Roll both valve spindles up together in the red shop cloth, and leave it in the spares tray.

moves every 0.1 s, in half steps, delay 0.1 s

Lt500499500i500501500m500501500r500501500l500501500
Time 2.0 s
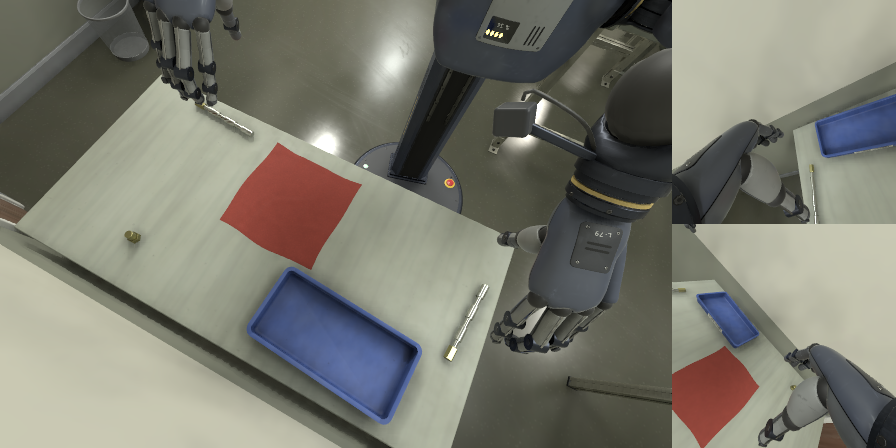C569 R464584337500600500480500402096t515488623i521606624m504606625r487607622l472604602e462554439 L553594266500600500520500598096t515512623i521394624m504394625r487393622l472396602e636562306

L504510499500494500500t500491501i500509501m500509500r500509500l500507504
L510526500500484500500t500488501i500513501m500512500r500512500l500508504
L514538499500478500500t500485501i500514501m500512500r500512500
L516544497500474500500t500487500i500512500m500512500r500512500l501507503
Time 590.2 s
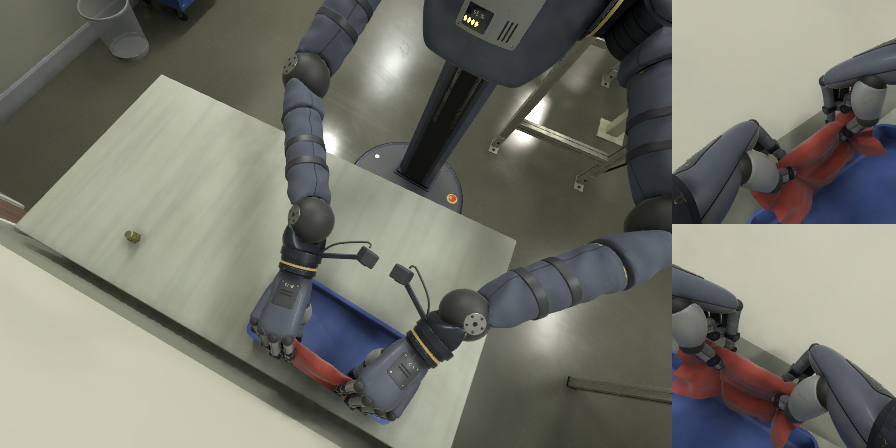C569 R487643246495581442465444425000t517533624i517550625m506545562r490543556l478542551e490624373 L509644234449582474556554562000t518464625i517449625m507454562r490456555l478458551e622602289

Lt499477491i503521490
Lt499474489i503524488l500501501
Lt500471487i504528486m500501501
Lt500469486i505529485
Lt500477492i504521491m499500500l501500500
Lt499479492i503519492m500500499
Lt500475490i505522489
Lt500471488i505526487
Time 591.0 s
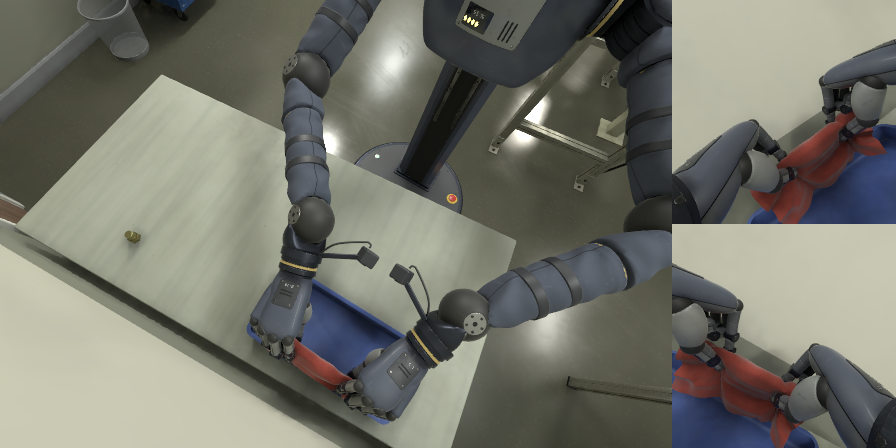C569 R487643246495581442465444425000t517533624i517550625m506545562r490543556l478542551e490624373 L509644234449582474556554562000t518465625i517449625m507455562r490456555l478458551e622602289

Lt501468486i506529485m500500501
Lt500472489i505525488
Lt499479492i503518492m500499500
Lt500476491i504521491
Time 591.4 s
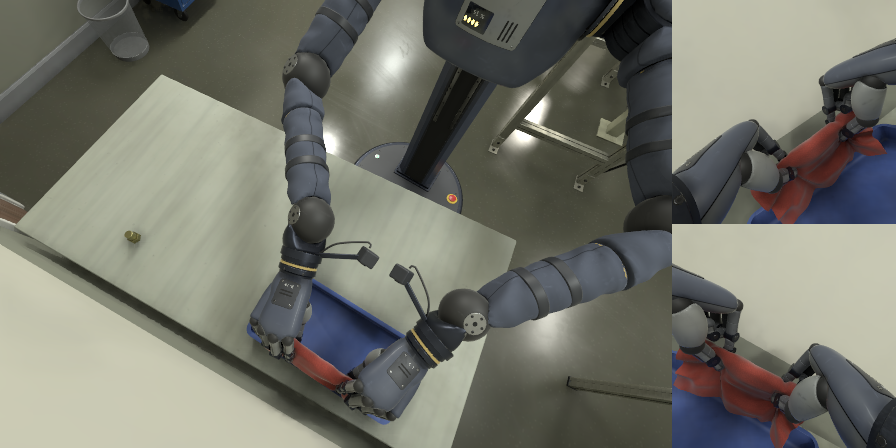C569 R487643246495581442465444425000t517533624i517550625m506545562r490543556l478542551e490624373 L509644234449582474556554562000t518465625i517449626m507455562r490456555l478458551e622602289

Lt500473489i504524488
Lt500469487i505528486
Lt501466485i506530484m500501500
Lt502463482i507533481
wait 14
R503502505t502531487i507467481 L501504506t502465483i507532482e505522505
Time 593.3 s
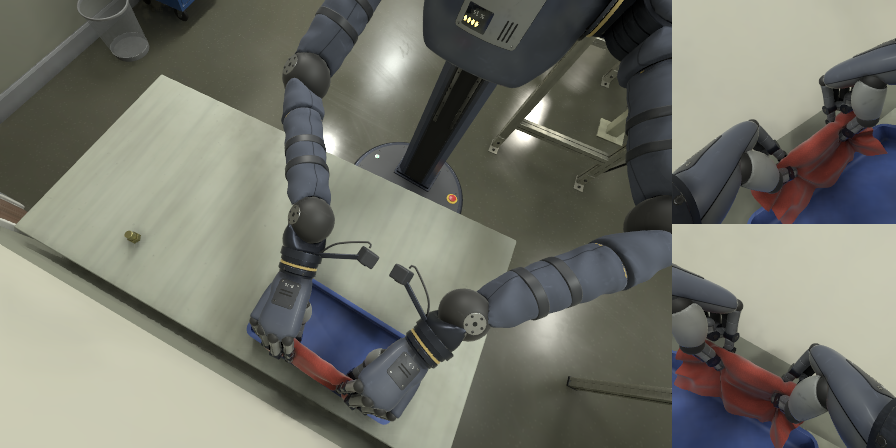C569 R487643246495581442465444425000t517533624i517550625m506545562r490543556l478542551e490624373 L509644234449582474556554562000t518465625i517450625m507455562r490456555l478458551e622602289

R504508509t501529489i506469483 L504512509t501467485i506529484e508534508
R507512511t501527489i506471484 L505516511t501469486i506528485e506534509
R507510513t501526490i506472485 L507512511t500470487i505527486e508530508
R507512515i506473486 L507512515t500471488i505526487e512528508
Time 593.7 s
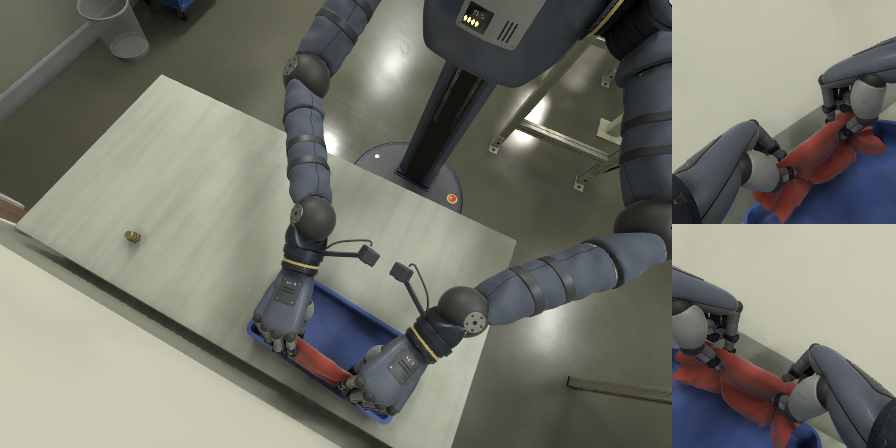C569 R488646248495581442465444425001t517532624i517550625m506545562r490543556l478542551e490626375 L510647236449582474556554562000t518465625i517450625m507455562r490456555l478458551e623609290

R509510514502500498500t501525491 L509510514t500474490i505523489e512522508
R510512516t501524491i505474487 L510512516502502500500t500472489i505525488e513516505
R510510518503498497500 L510512518503502497500i505524488e511512504
R511512522505498497500 L511512520505500497500e513506501
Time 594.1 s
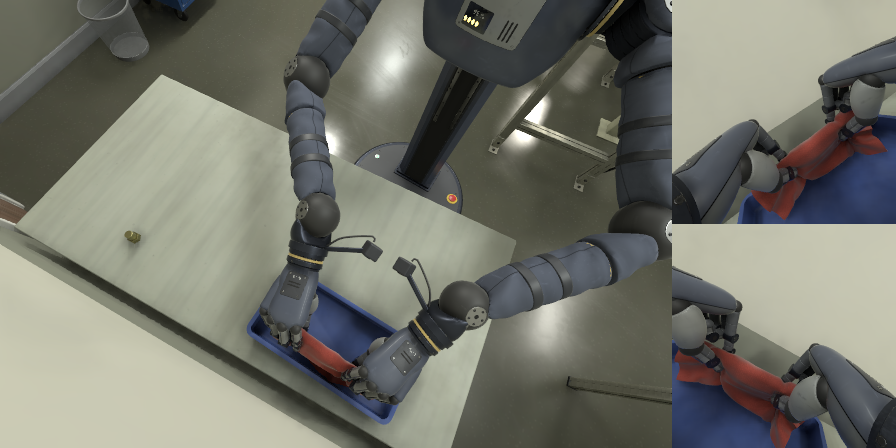C569 R490649251496582443464446424001t517532624i517550625m507545562r490543556l478542551e490629377 L512650239450583476557553563000t518465625i517449625m507455562r490456555l478458551e626613292

R510508525507500494500 L511510520505500497500
R511510522509500494500 L511510520507500494500t500473489
R511508520509498494500i505475487 L511508520509500494500
R510506518510498492500 L510508516511500493500
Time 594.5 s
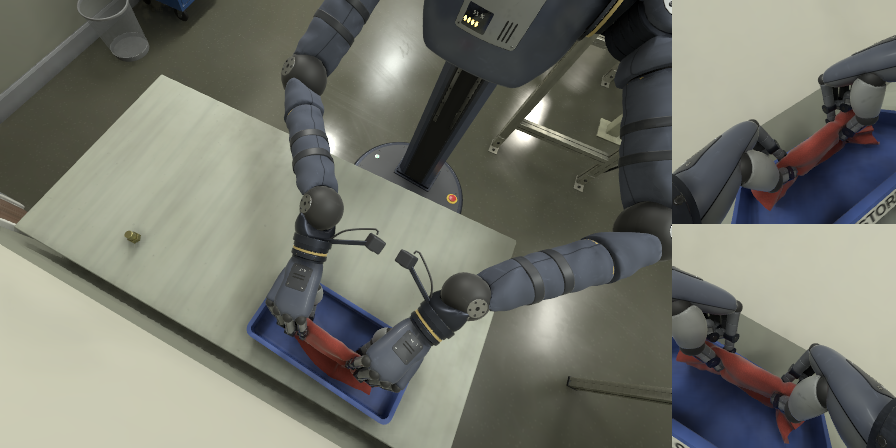C569 R492652256499586448463452421001t517532624i517550625m506545562r490543556l478542551e488630380 L514652244453586480559547566000t518464625i517449625m507455562r490456555l478458551e628613291

R507504515510498492500 L507508513511500493500
R507502511511498493500 L505506511511500493500
R505504511511498493500 L504504509513502493500
R504504509510500492500 L506504507513502493500
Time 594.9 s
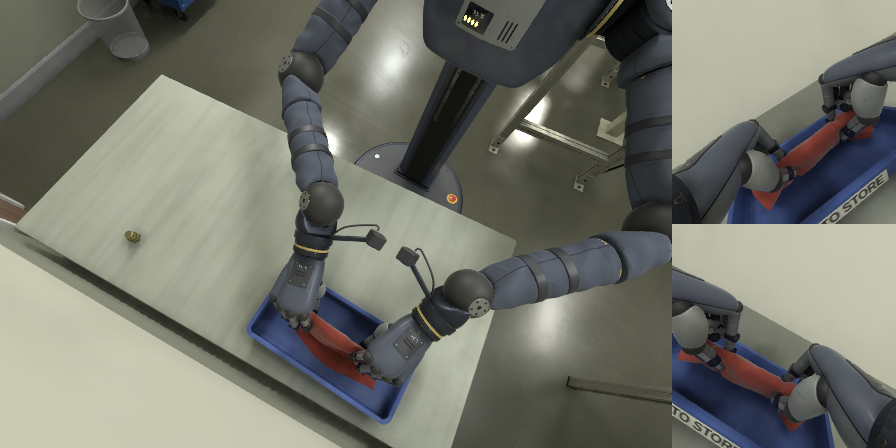C569 R494654259504590456461461417001t517532624i517550625m507545562r490543556l478542551e486629380 L516654246458590488561538569000t518464625i517449625m507455562r490456555l478458551e628609290

R504504507512500491500t500523492 L506502507511500493500
R504502507512500491500 L503502505511500493500
R503500505510498492500 L503504505513500493500
R501502504510498492500e494482491 L503502503513500493500
